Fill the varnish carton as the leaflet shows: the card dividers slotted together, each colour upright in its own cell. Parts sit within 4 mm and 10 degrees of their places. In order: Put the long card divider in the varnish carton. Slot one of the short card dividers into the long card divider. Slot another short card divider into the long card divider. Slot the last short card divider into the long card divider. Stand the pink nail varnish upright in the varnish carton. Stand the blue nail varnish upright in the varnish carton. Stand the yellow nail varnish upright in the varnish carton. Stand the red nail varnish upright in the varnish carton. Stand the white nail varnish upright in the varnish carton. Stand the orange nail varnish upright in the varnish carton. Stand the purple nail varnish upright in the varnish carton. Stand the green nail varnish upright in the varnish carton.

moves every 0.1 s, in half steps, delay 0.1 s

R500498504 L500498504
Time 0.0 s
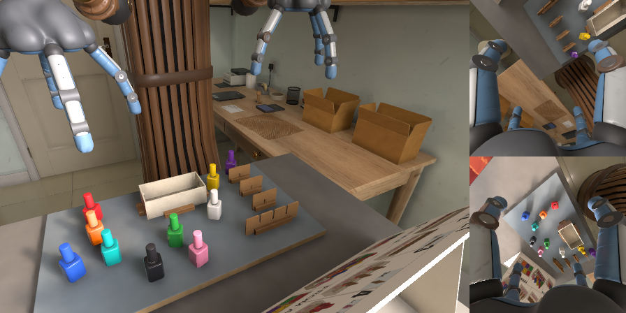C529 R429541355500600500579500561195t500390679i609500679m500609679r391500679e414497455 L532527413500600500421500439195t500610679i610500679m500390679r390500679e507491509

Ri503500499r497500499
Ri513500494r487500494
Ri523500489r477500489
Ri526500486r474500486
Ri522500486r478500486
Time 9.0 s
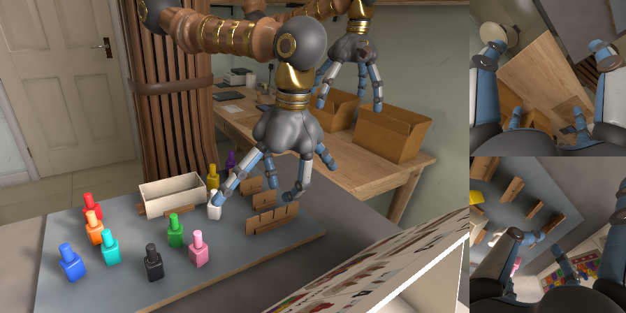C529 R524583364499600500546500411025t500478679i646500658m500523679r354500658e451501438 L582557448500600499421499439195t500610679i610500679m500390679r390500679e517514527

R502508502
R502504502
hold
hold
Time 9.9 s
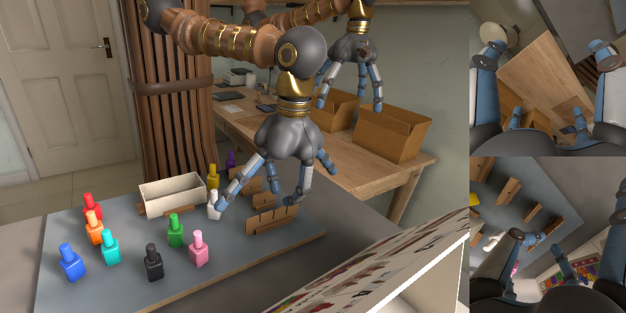C529 R525586364500600500546500411021t500480678i646500658m500521678r354500658e451501438 L582557448500600499421499439195t500610679i610500679m500390679r390500679e517514526

R498510502t500506498i498500502m500491496r502500502
R498510502t500511494i495500504m500484490r505500504
R500508502t500498501i502500499m500502501r498500499
R500508502t500502499i498500502m500496498r502500502
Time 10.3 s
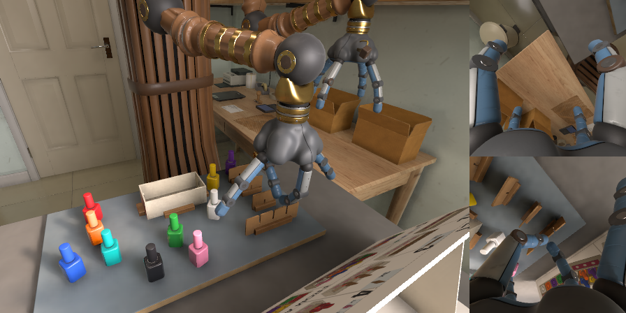C529 R525588364500600500546500411000t500490674i642500661m500506671r358500661e452501438 L582557448500600499421499439195t500610679i610500679m500390679r390500679e517514526

R498510502t500491505i504500496m500513507r496500496
R498508500t500499501i500500499m500502502r500500499
R498508500t500496502i503500497m500507504r497500497
R498508500t500503498i499500501m500496498r501500501
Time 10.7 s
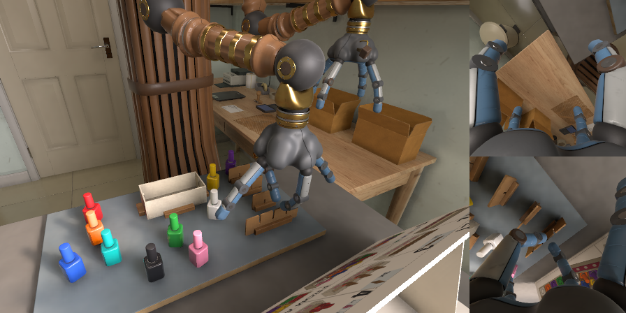C529 R525590364500600500546500411010t500484677i644500659m500514677r356500659e452501438 L582557448500600499421499439195t500610679i610500679m500390679r390500679e517514526

R498510502t500498501i502500499m500504502r498500499
R500508502t500498502m500503502
R500508502
R498508502
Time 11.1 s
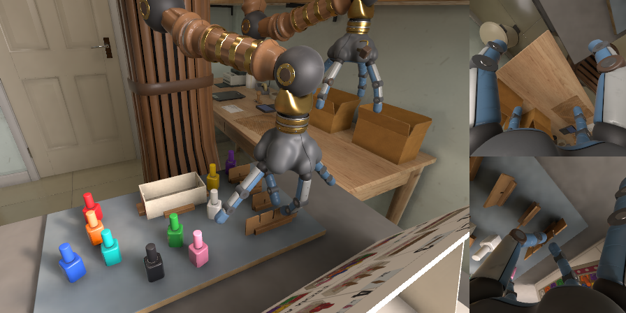C529 R525593364500600500546500411014t500483678i646500657m500517678r354500657e453500437 L582557448500600499421499439195t500610679i610500679m500390679r390500679e517514526

R498510500
R500510500
R500506502
hold
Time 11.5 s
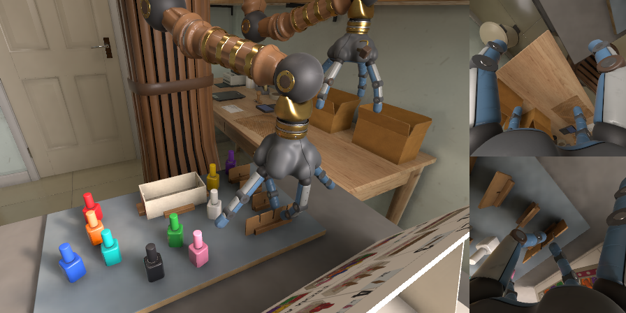C529 R525596364500600500546500411015t500482679i646500657m500517679r354500657e453499436 L582557448500600499421499439195t500610679i610500679m500390679r390500679e517514527

R498498502
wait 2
Rt500505500m500496500
hold
Rt500506500m500495500
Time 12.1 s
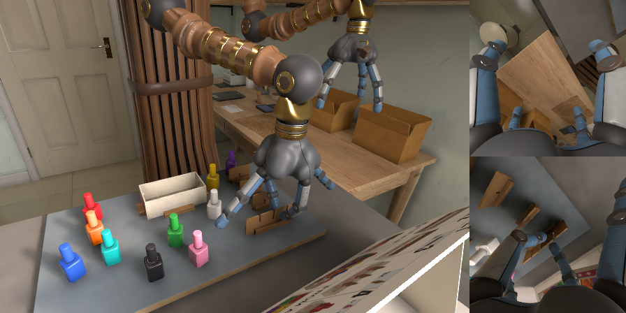C529 R525596364500600500546500411012t500484679i646500657m500516679r354500657e453499436 L582557448500600499421499439195t500610679i610500679m500390679r390500679e517514527

Rt500506500m500495500
Rt500506500m500495500
Rt500506500m500495500
Rt500502499m500498499
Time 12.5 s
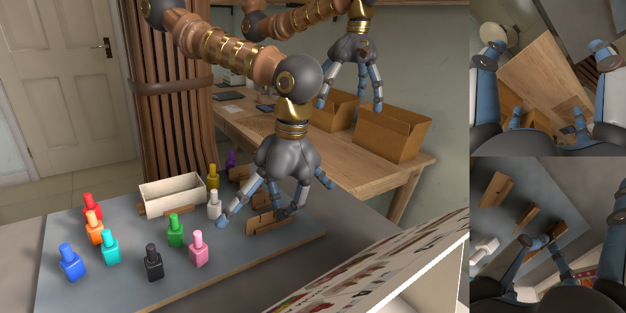C529 R525596364500600500546500411001t500491680i646500657m500511680r354500657e453499436 L582557448500600499421499439195t500610679i610500679m500390679r390500679e517514526

Rt500506496i499500501m500491495r501500501
Rt500511492i495500504m500483489r505500504
Rt500516489i491500508m500477484r509500508
Rt500515490m500478485
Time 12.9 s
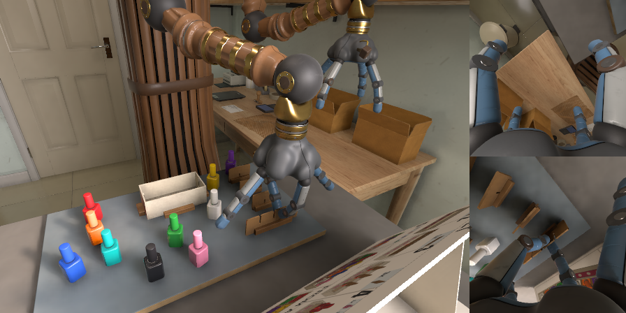C529 R525596364500600500546500411000t500493679i643500660m500510679r357500660e453499436 L582557448500600500421499439195t500610679i610500679m500390679r390500679e517514526

Ri492500506r508500506
Ri492500506r508500506
R498496502i492500506r508500506
R498490502i492500505r508500505
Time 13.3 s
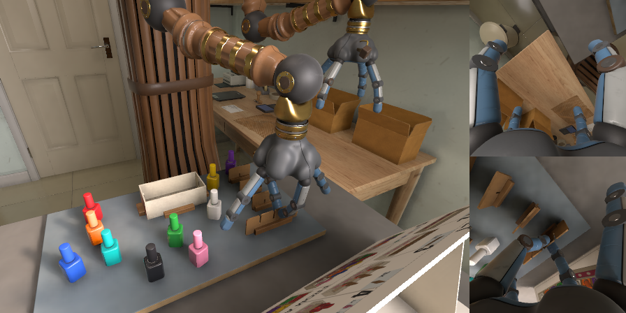C529 R525596364500600500546500411000t500493678i634500668m500509678r367500668e453499436 L582557448500600499421499439195t500610679i610500679m500390679r390500679e517514526

R498484502
R498480502i498500501r502500501
R498480502i496500502r504500502
R498480502t500514491i495500503r505500503
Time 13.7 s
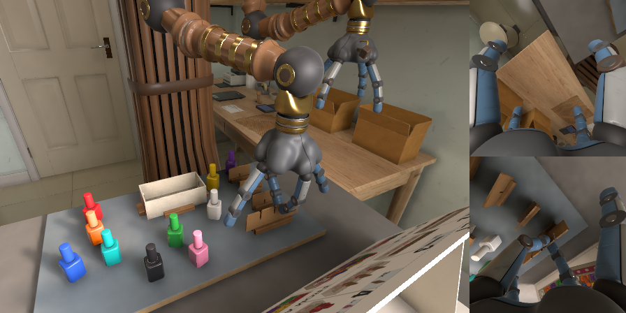C529 R525592364500600499546499411000t500493678i627500672m500509678r373500672e453500437 L582557448500600500421499439195t500610679i610500679m500390679r390500679e517514526

R498480502
R498482502
R498486502
hold
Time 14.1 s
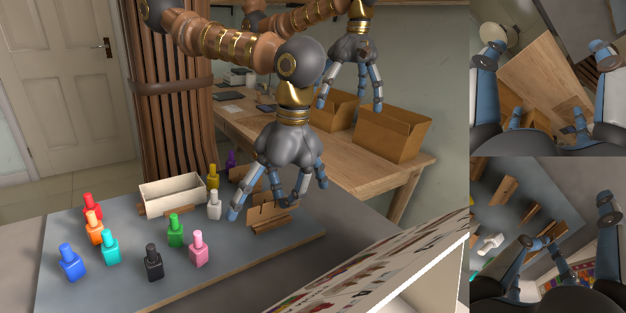C529 R525589364500600500546500411000t500493678i622500675m500509678r378500675e452501438 L582557448500600500421499439195t500610679i610500679m500390679r390500679e517514526

hold
hold
hold
R498494502
R496488504
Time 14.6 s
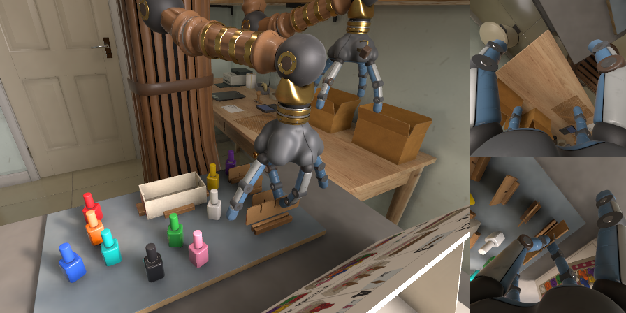C529 R525588364500600500546500411000t500493678i622500675m500509678r378500675e452501438 L582557448500600499421499439195t500610679i610500679m500390679r390500679e517514526

R494480504
R494470504
R494460506
R492454507
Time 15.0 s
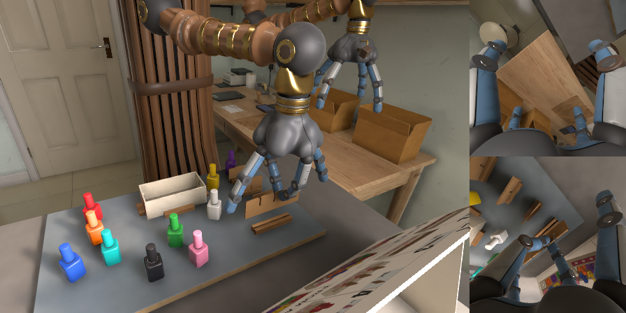C529 R524583364500600499546499411000t500493678i622500675m500509678r378500675e451502439 L582557448500600500421499439195t500610679i610500679m500390679r390500679e517514526

R485452509
R479454511
R467468514
R457486517
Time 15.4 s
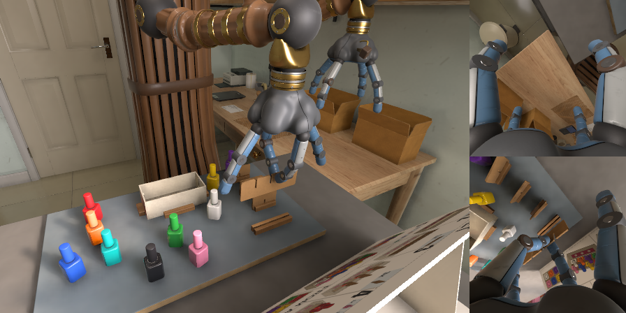C529 R521573366500600499546499411000t500493678i622500675m500509678r378500675e448504441 L582557448500600500421499439195t500610679i610500679m500390679r390500679e517514526

R469496512
R488498503
hold
hold
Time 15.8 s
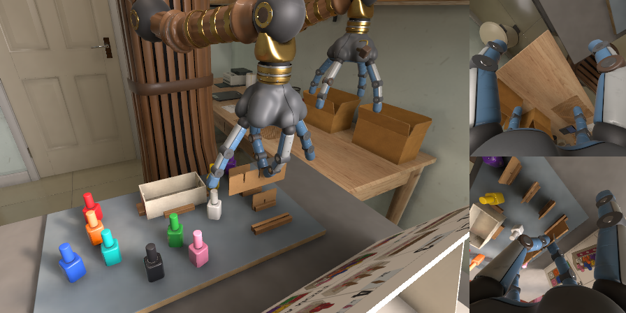C529 R516572368500600499546499411000t500493678i622500675m500509678r378500675e444507445 L582557448500600499421499439195t500610679i610500679m500390679r390500679e517514526

R477498509t500513492i499500500m500479486r501500500
R455496515t500511493m500481488
R445498519t500510494m500483489
R447498519t500510495i497500501m500484491r503500501
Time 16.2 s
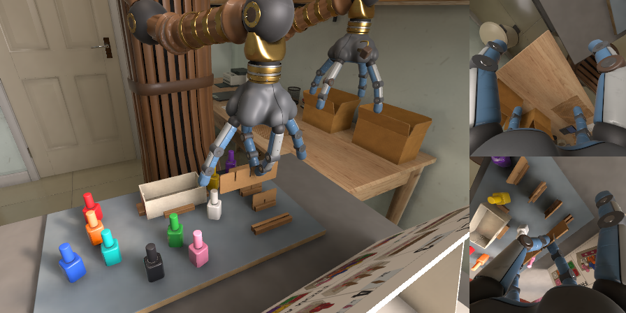C529 R510572369500600499546499411000t500493678i620500675m500509678r380500675e440508447 L582557448500600500421499439195t500610679i610500679m500390679r390500679e517514526

R447500517t500509495m500485491
R449502517i497500501m500486492r503500501
R449502517i497500501r503500501
R449500517t500508495
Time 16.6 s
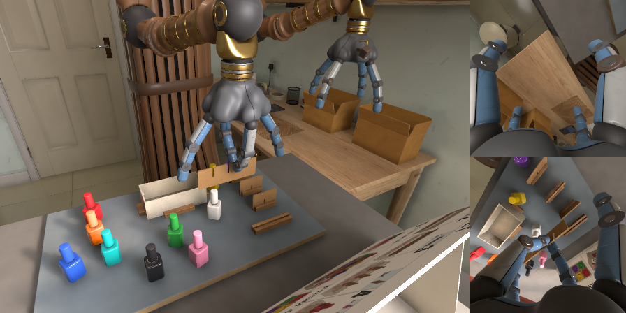C529 R498572373500600499546499411000t500492679i617500676m500510679r383500676e433512454 L582557448500600500421499439195t500610679i610500679m500390679r390500679e517514526

R447500517m500486492
R447500519
R449500519m500487492
R451500519t500508496
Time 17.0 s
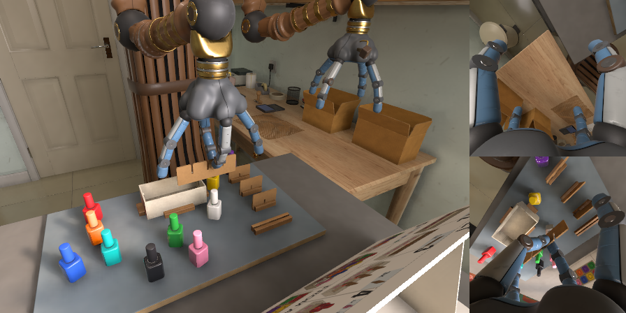C529 R487572377500600499546499411000t500492679i616500677m500510679r385500677e426515460 L582557448500600499421499439195t500610679i610500679m500390679r390500679e517514526

R451500519
R451500519
R449498517
R449502515
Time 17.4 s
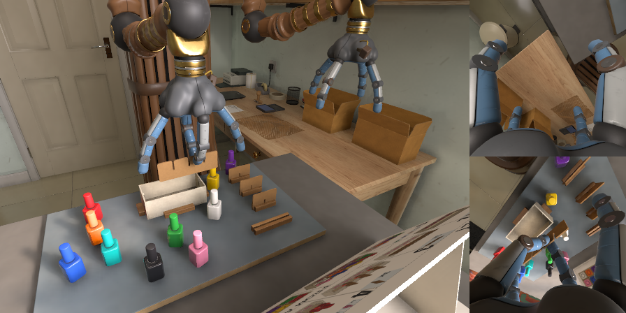C529 R476573381500600499546499411000t500492679i616500677m500509679r385500677e420516467 L582557448500600500421499439195t500610679i610500679m500390679r390500679e517514526

R455514515
R465524514
R475528510
R484526507
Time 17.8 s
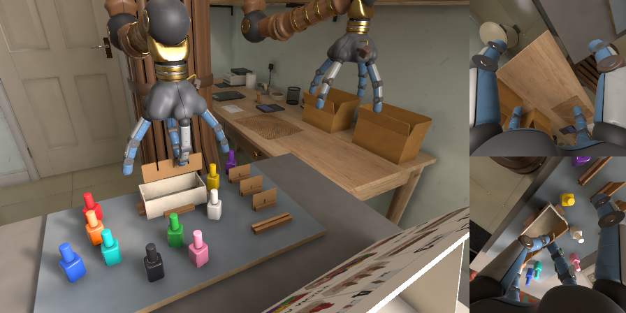C529 R467576383500600500546500411000t500492679i616500677m500510679r385500677e414517473 L582557448500600499421499439195t500610679i610500679m500390679r390500679e517514526

R490520505
R496512504
R498504502
hold
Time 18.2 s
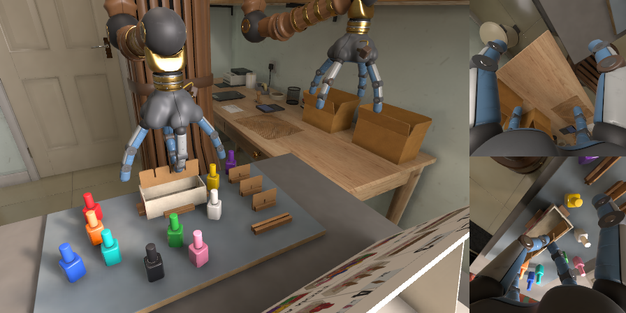C529 R465580384500600500546500411000t500492679i616500677m500510679r385500677e413517475 L582557448500600500421499439195t500610679i610500679m500390679r390500679e517513526

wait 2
R500500502t500513492i503500499m500481488r497500499
R502502502t500519488m500473481
R502504504i501500500r499500500
R500504504m500472480
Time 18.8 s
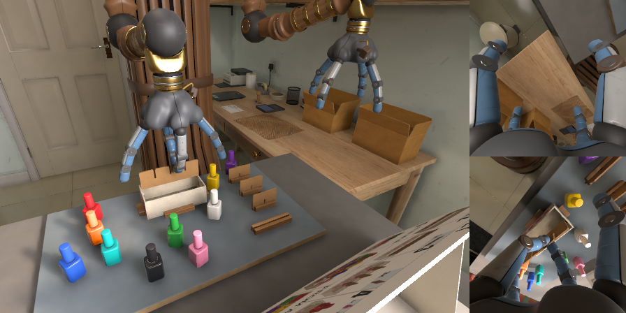C529 R465581384500600500546500411000t500493679i618500676m500509679r382500676e413517475 L582557448500600500421499439195t500610679i610500679m500390679r390500679e517514526

R500504502t500518488i498500501r502500501
R500504502
R498506502
R498506502
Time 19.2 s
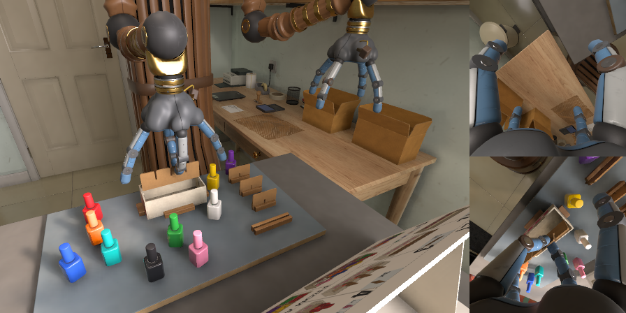C529 R466582384500600500546500411000t500493679i617500677m500509679r383500677e413517475 L582557448500600500421499439195t500610679i610500679m500390679r390500679e517514526

R500504502
R500502502
R498504502
R498506502
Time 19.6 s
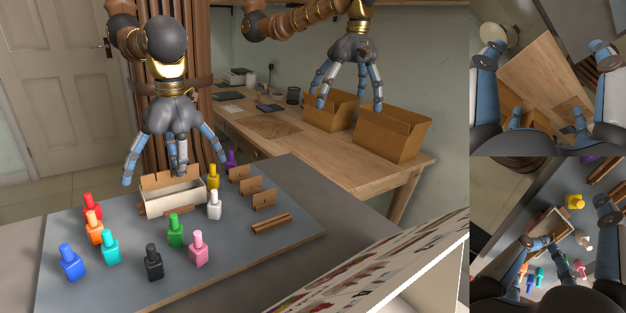C529 R465583384500600500546500411000t500493679i617500677m500509679r383500677e413517475 L582557448500600500421499439195t500610679i610500679m500390679r390500679e517514526

R500506502
R500506502
R500506502
R500508502
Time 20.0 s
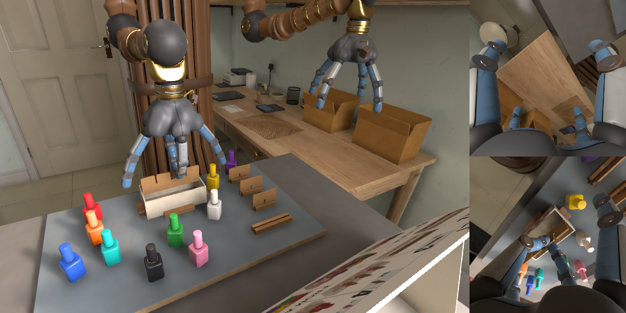C529 R465585384500600500546500411000t500493679i617500677m500509679r383500677e413517475 L582557448500600500421499439195t500610679i610500679m500390679r390500679e517514526

R500510502
R500510502
R498510502
R500510502
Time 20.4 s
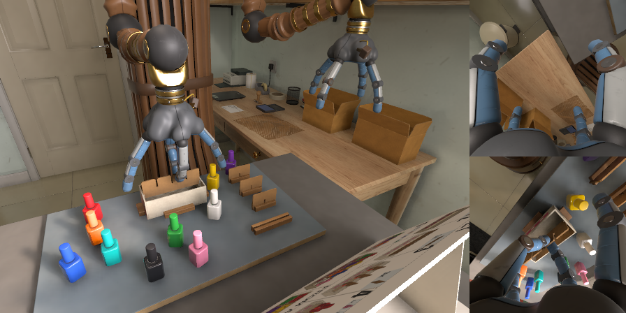C529 R466588384500600500546500411000t500493679i617500677m500509679r383500677e413517475 L582557448500600500421499439195t500610679i610500679m500390679r390500679e517514526

R500510502
R500508502
R498508502
R498510502
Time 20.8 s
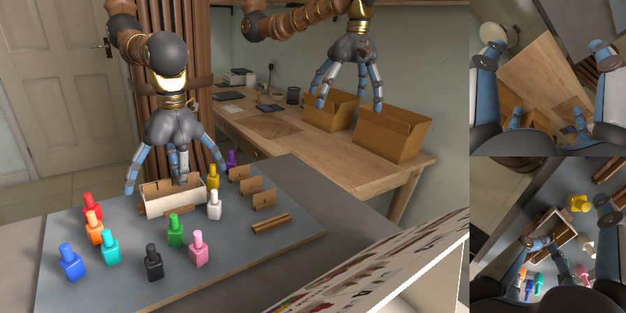C529 R466590384500600500546500411000t500493679i617500677m500509679r383500677e413517475 L582557448500600500421499439195t500610679i610500679m500390679r390500679e517514526

R500508502
R500506502
R500504502
hold
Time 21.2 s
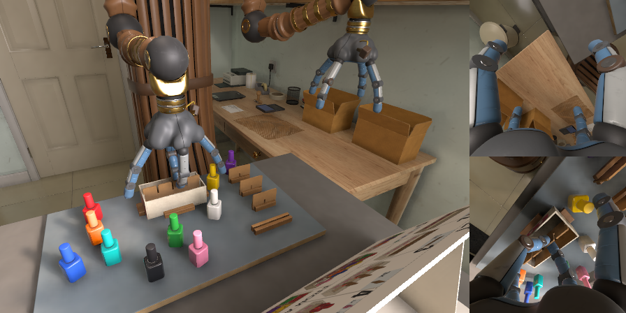C529 R466592384500600500546500411000t500493679i617500677m500509679r383500677e413517475 L582557448500600500421499439195t500610679i610500679m500390679r390500679e517514526

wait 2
Rt500509495m500485491
Rt500499500m500499500
Rm500501500
Rt500499500m500502500
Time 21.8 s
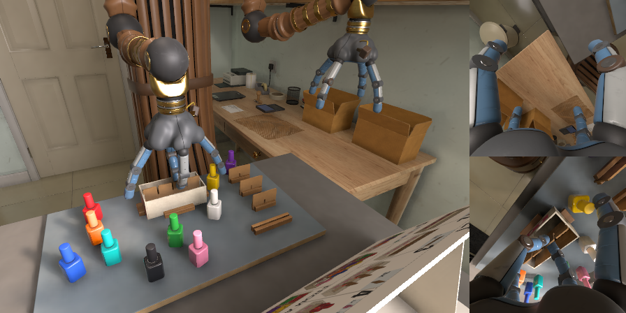C529 R466592384500600500546500411000t500491679i617500677m500510679r383500677e413517475 L582557448500600500421499439195t500610679i610500679m500390679r390500679e517514526

Rt500499499m500502499
Rt500498499m500502499
Rt500491499i512500494m500507499r488500494
Rt500493500i517500490m500506500r483500490
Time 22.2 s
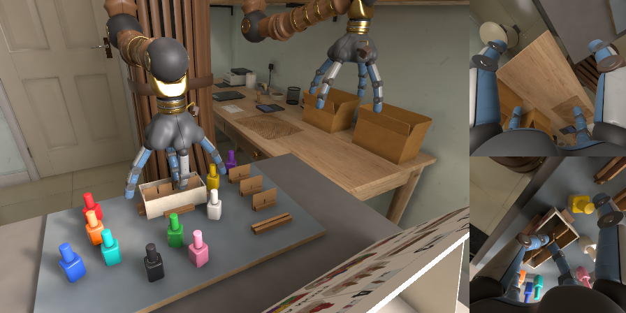C529 R466592384500600500546500411003t500489678i617500677m500513678r383500677e413517475 L582557448500600500421499439195t500610679i610500679m500390679r390500679e517514526

Ri519500489m500504501r481500489
Ri516500489r484500489
Ri513500490r487500490
Ri507500494r493500494
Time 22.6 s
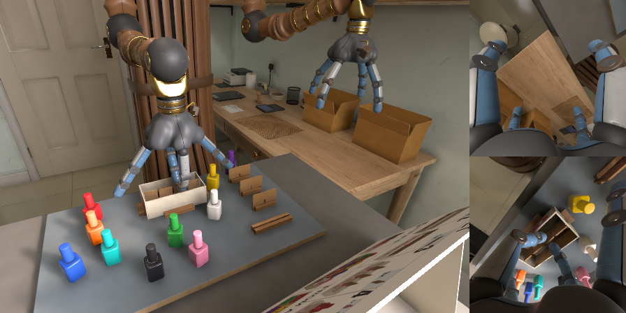C529 R466592384500600500546500411015t500483679i640500663m500518679r360500663e413517475 L582557448500600500421499439195t500610679i610500679m500390679r390500679e517514526

hold
Ri505500496r495500496
Ri505500496r495500496
R500496502
R498488502
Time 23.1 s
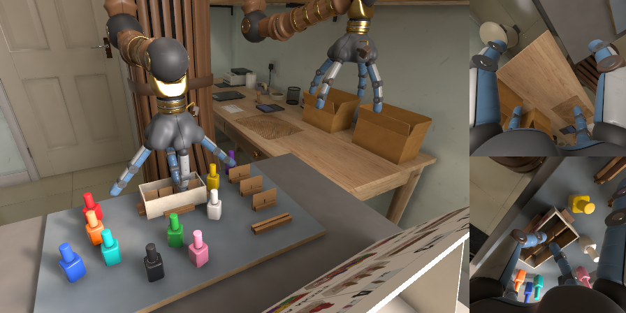C529 R466592384500600500546500411015t500483679i645500659m500517679r355500659e413517475 L582557448500600500421499439195t500610679i610500679m500390679r390500679e517514526

R498478502
R500468500i502500498r498500498
R504458502
R512452505500500502500
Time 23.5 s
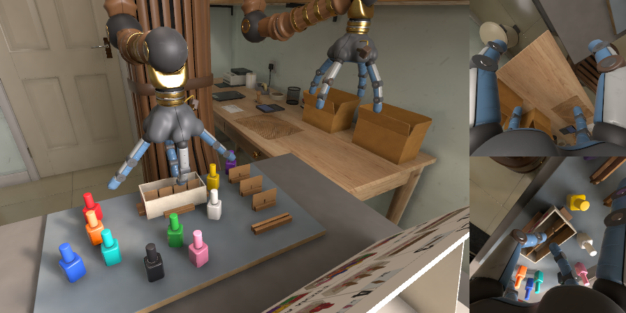C529 R466587384500600499546500411015t500483679i644500659m500517679r356500659e413517475 L582557448500600500421499439195t500610679i610500679m500390679r390500679e517514526

R525460510500500504500i503500497r497500497
R541478513498500506500
R553492513498500508500
R557496514498500508500
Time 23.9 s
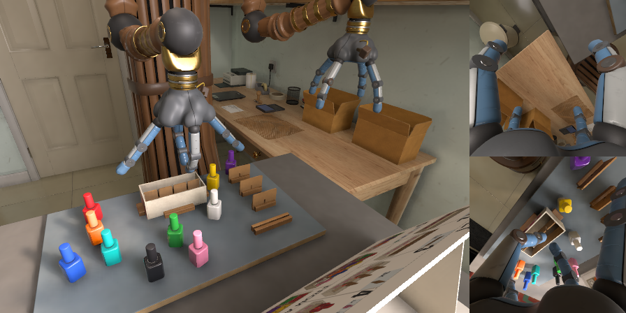C529 R472580386497600498546500411015t500483679i644500660m500517679r356500660e415517473 L582557448500600500421499439195t500610679i610500679m500390679r390500679e517514526

R557496514496500508500
R555498515496500508500
R555498517496500508500
R555500519496500508500
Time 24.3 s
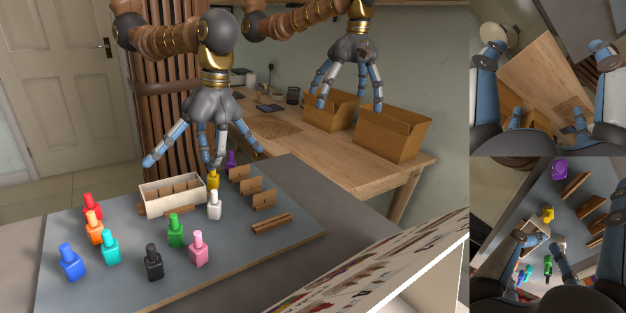C529 R485580388490599495546500411015t500483679i644500660m500517679r356500660e420517469 L582557448500600500421499439195t500610679i610500679m500390679r390500679e517514526

R557498518494500508500
R557498516496498508500
R557498514496498508500
R557498516496500508500
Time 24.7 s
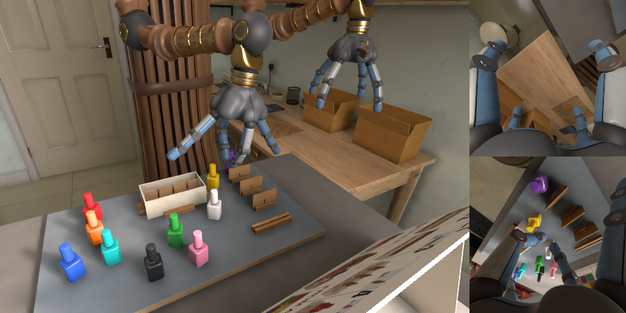C529 R498580391483598491546500411015t500483679i644500660m500517679r356500660e427515465 L582557448500600500421499439195t500610679i610500679m500390679r390500679e517514526

R557498516496500508500
R557498516498500506500
R549508513498500504500
R537526510
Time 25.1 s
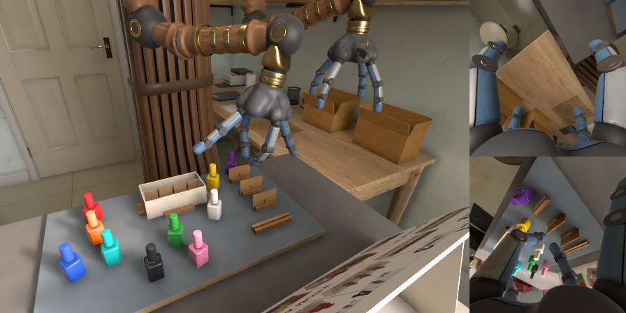C529 R511580394477597489546500411015t500483679i644500660m500517679r356500660e437512459 L582557448500600500421499439195t500610679i610500679m500390679r390500679e517514526

R524538507
R510538503500500500500
R500532502
R498522502
